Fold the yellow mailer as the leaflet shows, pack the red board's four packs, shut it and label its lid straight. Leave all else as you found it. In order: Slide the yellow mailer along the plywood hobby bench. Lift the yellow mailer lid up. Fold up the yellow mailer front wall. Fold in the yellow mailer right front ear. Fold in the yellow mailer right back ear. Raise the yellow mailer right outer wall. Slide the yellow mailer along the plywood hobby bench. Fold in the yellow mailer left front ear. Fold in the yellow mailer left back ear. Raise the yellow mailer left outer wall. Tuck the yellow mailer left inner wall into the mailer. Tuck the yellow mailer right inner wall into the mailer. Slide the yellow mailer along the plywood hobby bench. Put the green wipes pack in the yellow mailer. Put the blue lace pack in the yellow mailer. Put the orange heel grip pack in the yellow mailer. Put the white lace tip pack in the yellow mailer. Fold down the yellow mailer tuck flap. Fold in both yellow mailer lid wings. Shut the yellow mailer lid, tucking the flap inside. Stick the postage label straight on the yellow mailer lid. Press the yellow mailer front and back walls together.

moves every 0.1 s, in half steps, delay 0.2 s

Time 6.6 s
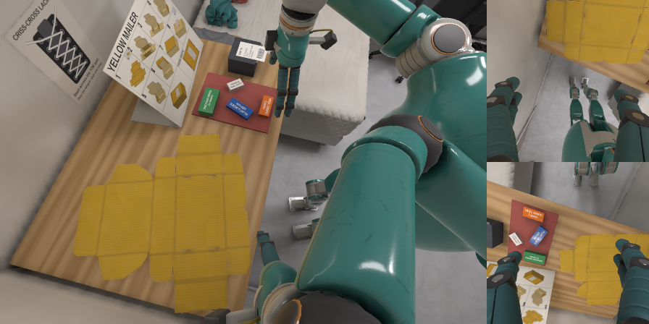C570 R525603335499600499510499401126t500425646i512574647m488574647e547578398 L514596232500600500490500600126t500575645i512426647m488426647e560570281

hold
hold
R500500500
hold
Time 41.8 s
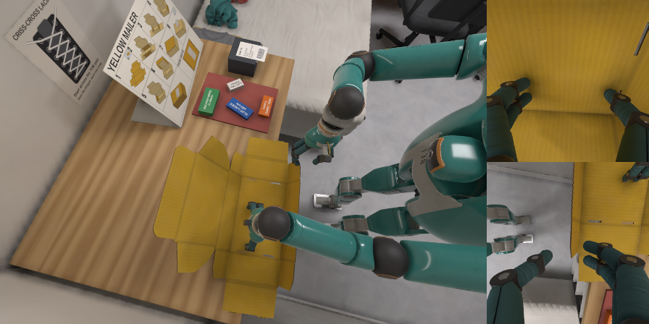C570 R557658310493597478401494509042t500470645i512529647m488529647e597633379 L514680262486599504485501401103t500560646i512441646m488441646e592641241

R476582503496504498500
R478576499
R487548499
hold
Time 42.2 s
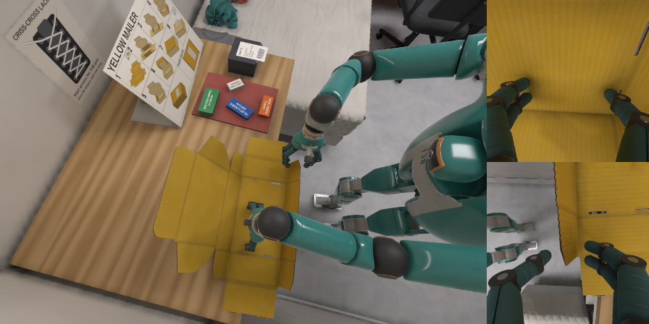C570 R553673312496597474401500515046t500468645i512531647m488531647e601636382 L514680262486599504485501401103t500560646i512441646m488441646e592641241

hold
Li500499501
hold
hold
R494502499
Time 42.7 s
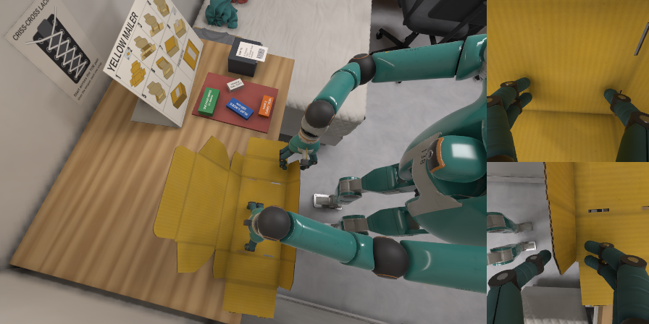C570 R552677312495597474401499515046t500468645i512531647m488531647e602638382 L514680262486599504485502401103t500560646i512441647m488441646e592641241

R493502500
hold
hold
hold
R464504503501500497500
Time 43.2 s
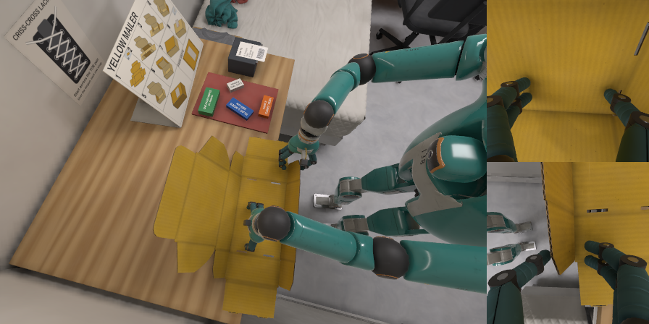C570 R552677312495597474401499515046t500468645i512531647m488531647e602638381 L514680262486599504485502401103t500560646i512441647m488441646e592641241

R432506507
R417506500
R419504487500498500500
R425504471
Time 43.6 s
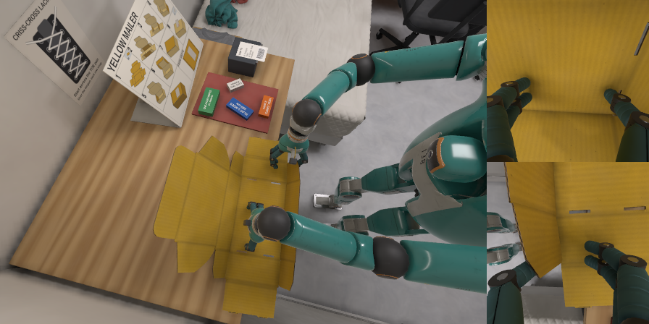C570 R543678313497597475401501515046t500468646i512531647m488531647e599636379 L514680262486599504485502401103t500560646i512441647m488441646e592641241

R435506456
R453506440t500502500
R472502428
R492502427
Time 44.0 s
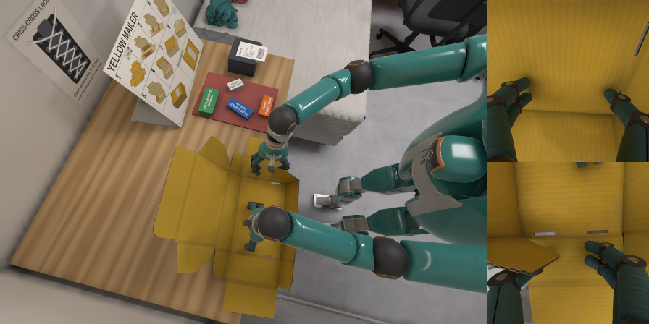C570 R528678305497597474401501514047t500467646i512531647m488531647e591629365 L514680262486599504485502401103t500560646i512441647m488441646e592641241

R510500433
R524502445
R526498458
R496474493
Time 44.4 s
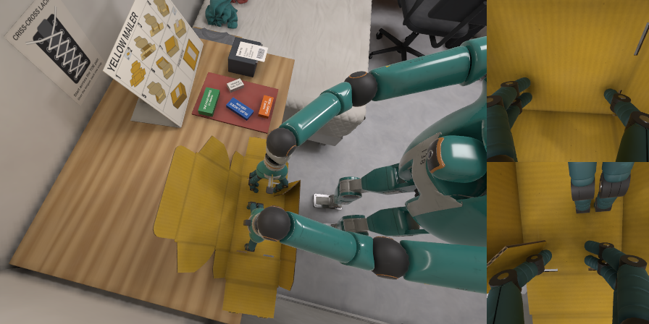C570 R528678290497597475401500514045t500469646i512531647m488531647e588626352 L514680262486599504485502401103t500560646i512441647m488441646e592641241

R460444527
R457424544
R469420548500500500500t500497500i500502500m500502500
R466436559501500506500e487462539
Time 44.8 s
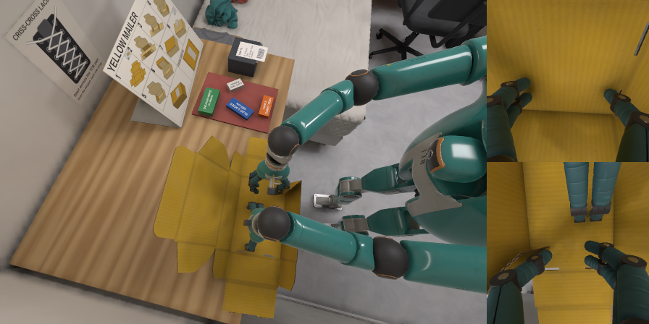C570 R526669291496597475401500515045t500469646i512531647m488531647e587623350 L514680262486599504485502401103t500560646i512441647m488441646e592641241

R455458568502500511500t500496500i500504500m500503500
R444482577502500515500t500497500m500503500
R437500580503500520500t500496500i500504500m500504500
R438518579503500520500t500496500i500504500m500504500 Li500499500
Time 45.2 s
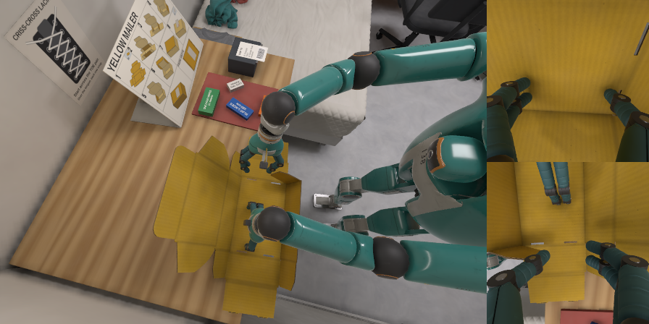C570 R518656304491596475401494514051t500466646i512533647m488533647e584615358 L514680262486599504485502401103t500560646i512441647m488441646e592641241

R445534570503500520500 Li500500499
R465556543501502513500 Li500500499
R489576512501500506500 Li500500501
R504582491502500503500 Li500500501
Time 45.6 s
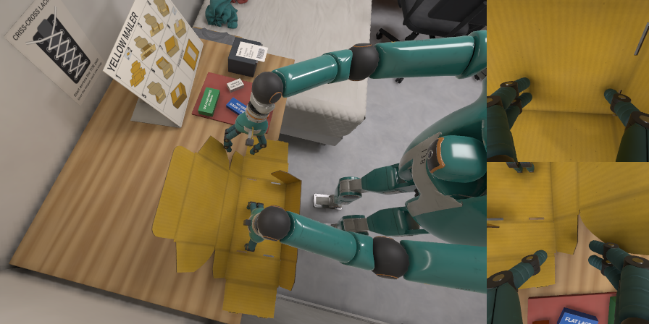C570 R505661321477595477403480514058t500462646i512537647m488537647e585615365 L514681262486599503485501401103t500561646i512441646m488441646e592641241

R513576483500500500500t500504500i500496500m500496500
R537546479499500494500t500505500i500495500m500495500 Li500500501
R560516479499500487500t500505500i500495500m500495500
R567502472498500482500i500498500m500498500e512516519
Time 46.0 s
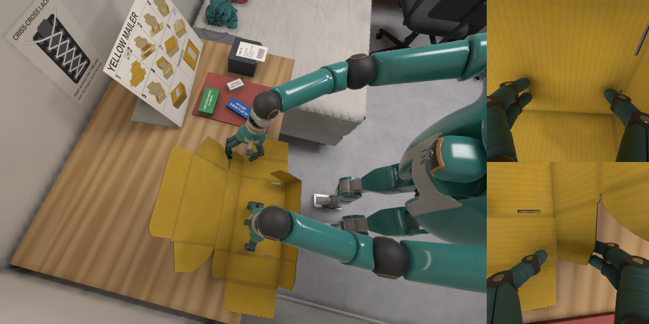C570 R508677319476594477403479514056t500463646i512536647m488536647e588623365 L514681262486599503485501401103t500561646i512440646m488441646e592641241

R566502461497500480500t500508498i500493499m500494499e507510507 Lt500499500
R555502449497500483500t500514496i500488498m500490498 Li500500502
R542504439499500487500
R519504429t500494502i500499501m500503501
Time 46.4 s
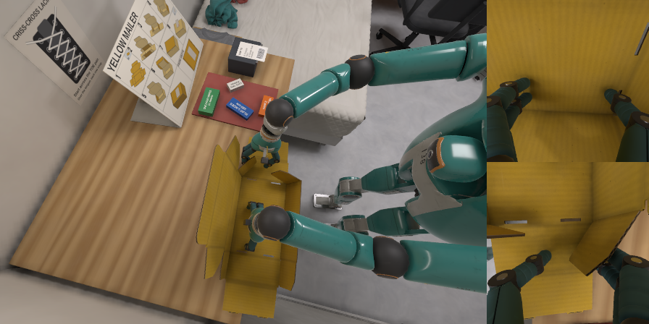C570 R522677312487596476402491515045t500470645i512534646m488530646e591627368 L514681262486599504485501401103t500561645i512441646m488441646e592641241

R497502427
R478502431500498500500i500505501
R466504439499498503500t500494501i500504500
R458502451501500506500 Lt500499501
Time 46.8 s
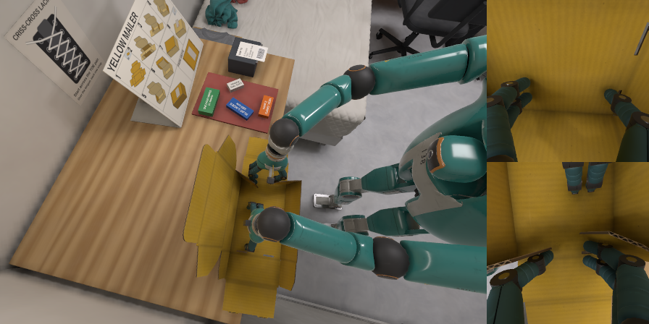C570 R526678297491597476401495515043t500470645i512530647m488530646e589628359 L514680262486599504485502401103t500560645i512440647m488441646e592640240

R456502464501500506500
R471502480500500504500
R489502493t500501500 Li500501500
hold
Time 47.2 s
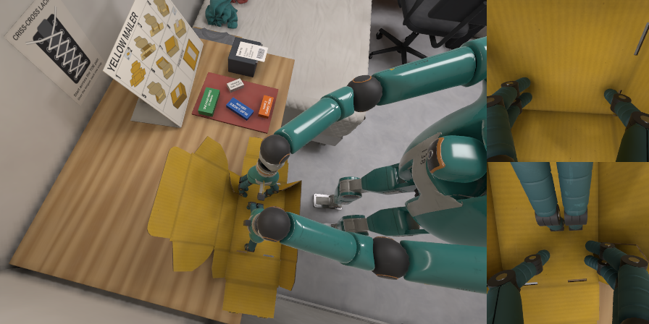C570 R518677287488596476401492514049t500466646i512532647m488531647e586621344 L514680261486599504485502401103t500560645i512440647m488441646e592640240

Rt500502500
hold
hold
Ri500500501
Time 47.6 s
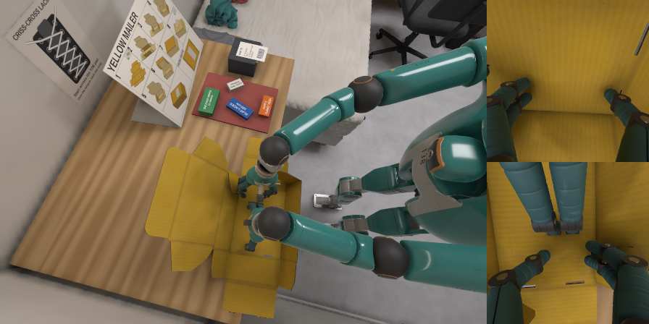C570 R517677287487596476401491514048t500467646i512532647m488531647e586620342 L514681262486599504485501401103t500561645i512441646m488441646e592641241

hold
R505502511499500498500
R529502543499500494500
R547500575499500491500i500500499
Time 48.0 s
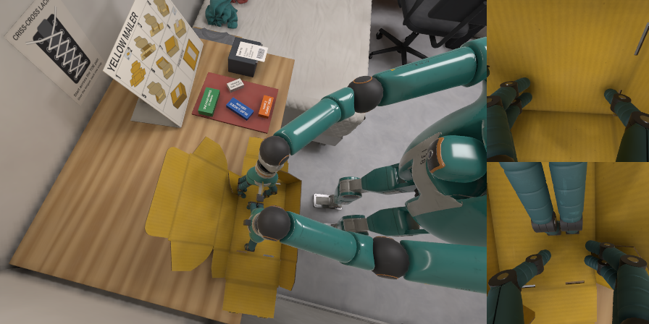C570 R517677287487596476401491514047t500467646i512532647m488531647e586620343 L514681262486599504485501401103t500561645i512440646m488441646e592641241

R539494593
R528486598500500500500
R526484595503500508500e531516603
R531488584503500517500 Li500502502
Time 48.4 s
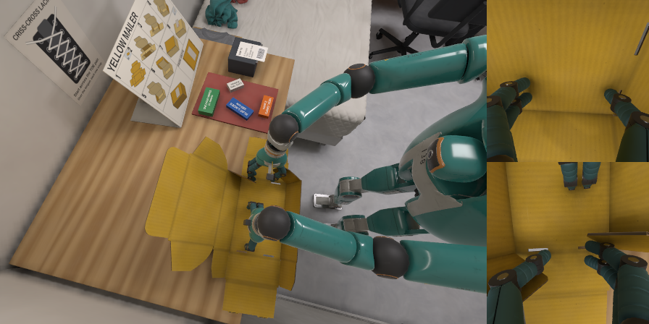C570 R526676304490596476401494515047t500467646i512532647m488531647e590628360 L514681262486599504485501401103t500561645i512441646m488441646e592641241

R541494562507500526500
R546498540508502532500 Lt500498501
R547498530508502535500
R545500531508500535500
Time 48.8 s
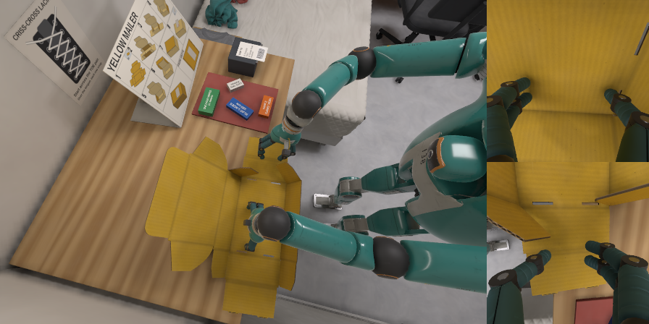C570 R534673320474594479404477514047t500468646i512532646m488531647e599632382 L514680262486599504485502401103t500561645i512441647m488441646e592640241

R544502529508500535500
R545504526508500535500
R543512527508500535500
R532528525507502533500t500498500i500501500m500502500 Li500502500
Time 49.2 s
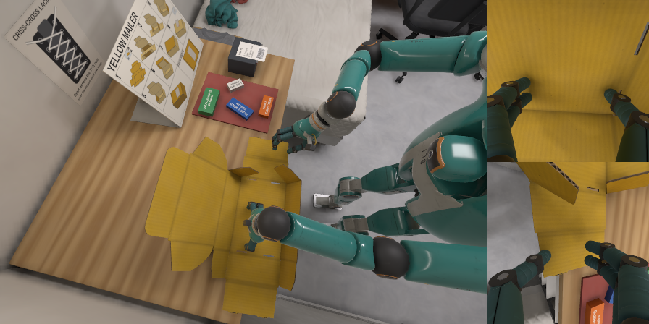C570 R544672327449585485414450513047t500468646i512532646m488531647e611638396 L514680262486599504485502401103t500561646i512441647m488441646e592640241

R510556515504502521500
R482566509503500508500
R458540508e494502494
R449498506e473484495
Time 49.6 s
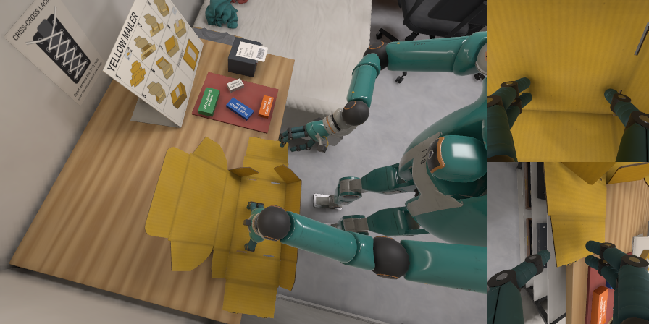C570 R549680332433573489426434511049t500466646i512532646m488532647e625644402 L514680262486599504485501401103t500561646i512441646m488441646e592640241

R467450500500500500500e468474501
R487416491e465468501
R491404478e456468490 Lt500497500
R485408465e445468476 Li500502502
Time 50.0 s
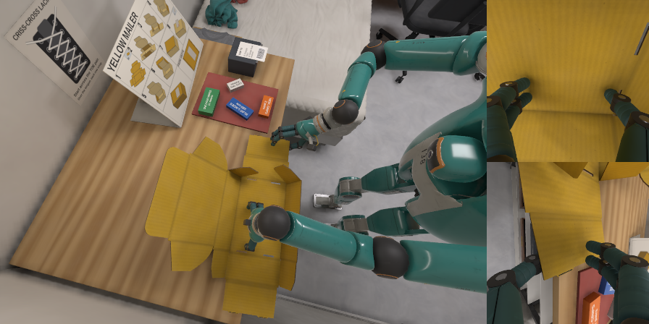C570 R542676332432573489426433511050t500465646i512533646m488533647e621642401 L514681262486599503485501401103t500561646i512441646m488441646e592640241

R479416452t500502499
R473424439
R469436427
R467448417
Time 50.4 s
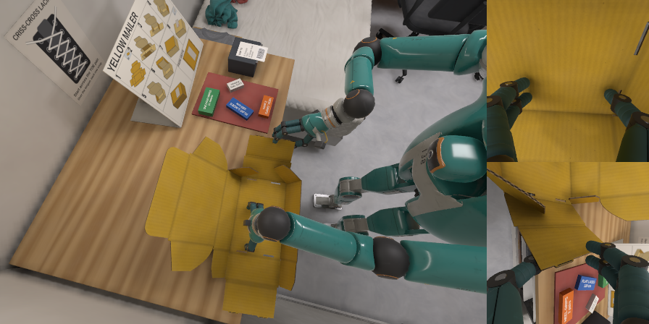C570 R539655324432573489426433511050t500465646i512533646m488533647e610635396 L514681261486599504485502401103t500560645i512440647m488441646e592640241

R469466406 Li500503501
R473484404
R475500407e465488418
R479514417e476490428 Lt500497501
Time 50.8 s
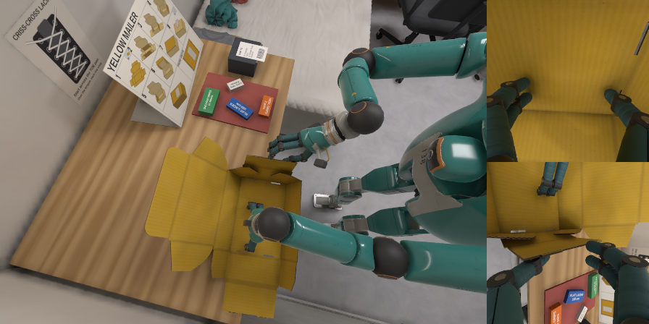C570 R532645305433573489426434511049t500466645i512533646m488533647e596631379 L514681262486599504485502401103t500560645i512440647m488441646e592640240

R481526425
R485528439 Li500503501
R490520466t500500501
R495508489t500499501 Lt500497502
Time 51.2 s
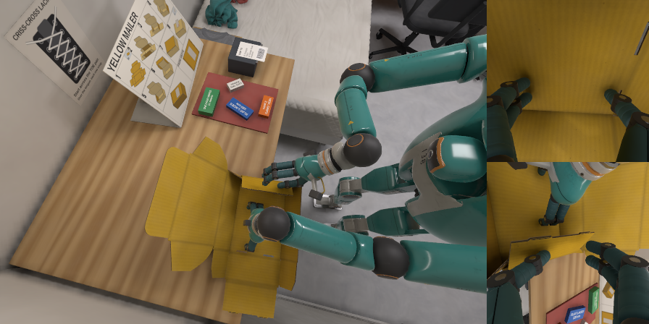C570 R529648287433573489426434511048t500467645i512533646m488533647e591629362 L514681262486599504485502401103t500561645i512440647m488441646e592640241

Rt500498501 Li500504501
R499500513
R506486548
R514480586t500497501 Li500503502
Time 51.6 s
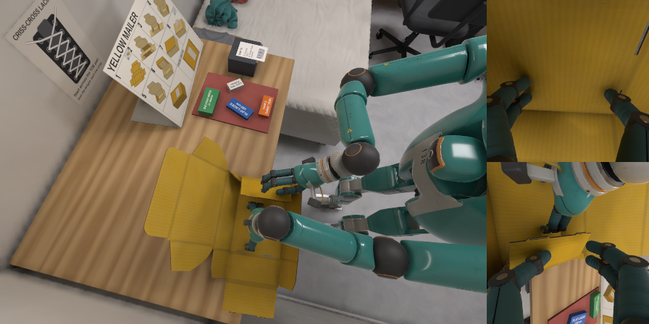C570 R528649285433573489426433511048t500468645i512533646m488533647e590629358 L514680262486599504485501401103t500561646i512441646m488441646e592640241

R516486601e522502592
R517498603t500497500e532502596 Li500504502
R516510601e539506593 L503530498
R514506595t500500499e542502587 Lt500497500
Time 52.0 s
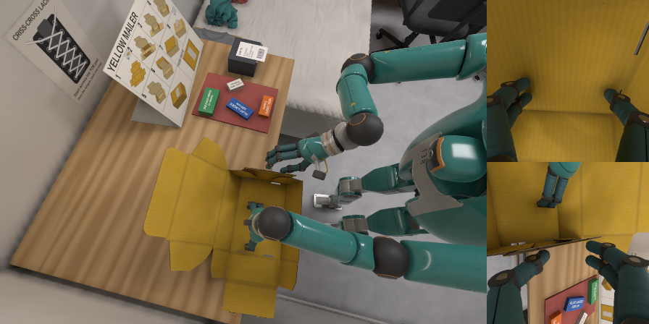C570 R532646303432573489426433511050t500466646i512533646m488533647e593630373 L514680262486599504485501401103t500561646i512441647m488441646e592640241

R515474585
R514450564
R506470532t500501500 Li500504501
R498494508
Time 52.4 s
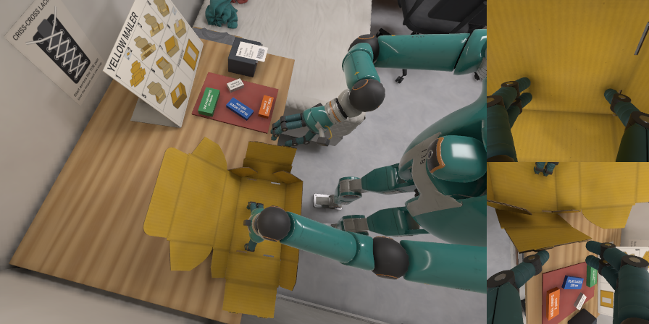C570 R536642323432573489427433511050t500465645i512533646m488533647e602629392 L514680262486599504485502401103t500561645i512441647m488441646e592641241

Lt500496501
hold
Li500504501
hold
R515512474502502496500 L503522498
R538526441506506491500 L503510498
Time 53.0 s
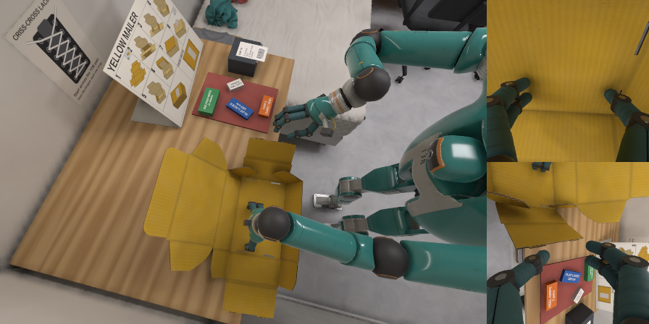C570 R537640325433573489426433511050t500466645i512533646m488533647e603627395 L514680262486599504485502401103t500561645i512441647m488441646e592641241

R553532422509508487500 L503500498
R556532420510508486500t500501500i500499500m500498500 L503490501
R558532419509508487500t500503500i500498500e464492419 L501480502i500502500
R558532419509508487500t500501500i500499500m500499500e458466425 L501474502t500502499i500498499
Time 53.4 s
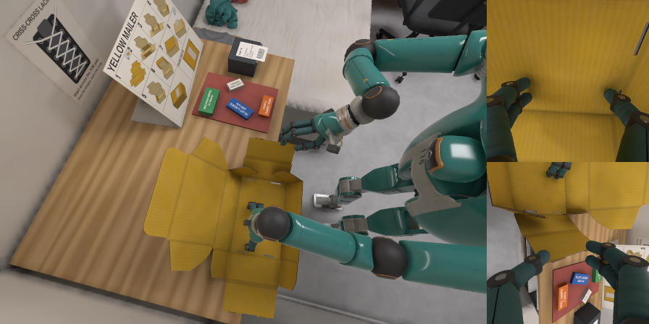C570 R544644315437577494423437511050t500466645i512533646m488533647e598630384 L514680261487599504485502401101t500559646i512442647m488441646e592641240

R555536418510508486500t500504500i500497500m500497500e458456422 L502476499i500497499
R550540417508508486500t500501500i500499500m500499500e464456416 L501480497t500503499
R526550418505506490500e472456421 L500480496
R495560421503502493500t500499500e479456428 L500480496t500501500
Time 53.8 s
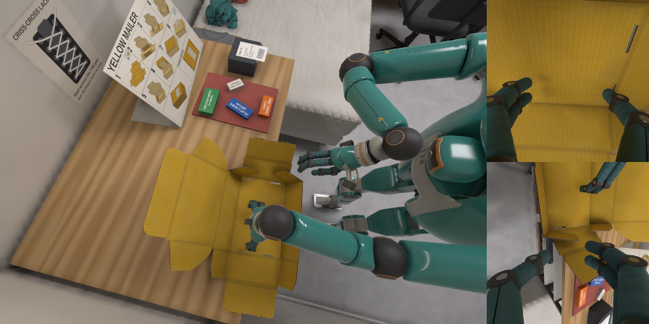C570 R557651297443582504418443512046t500468645i512531646m488531647e589625367 L514675262487599504485502401100t500559646i512442647m488441646e591639241

R474560443501500494500e490474450 L497480495
R466560472e501502476 L499482494
R468558490 L500480496
R472554501 L498478497
